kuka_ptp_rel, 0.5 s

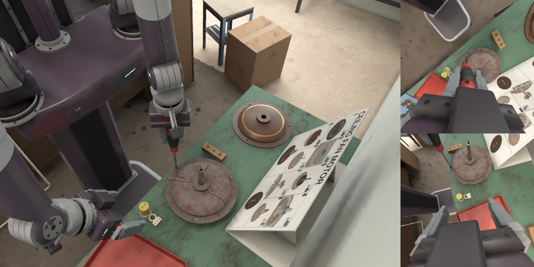R joints 22 14 59 88 51 45 -154, 369 -183 206, 4 58 -82, 100 -7 0, 94. L joints -30 17 37 112 0 14 162, 317 41 208, 0 0 -100, 75 67 0, 33. Torso joints 864. Base. Camera 676 -288 865, -38 47 -80, 78 63 0

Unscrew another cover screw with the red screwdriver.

L: PTP_REL {A1 -0.13, A2 -1.63, A3 -1.31, A4 0.52, A5 -0.06, A6 2.48, A7 -14.02}
L: GRIP(23.4)
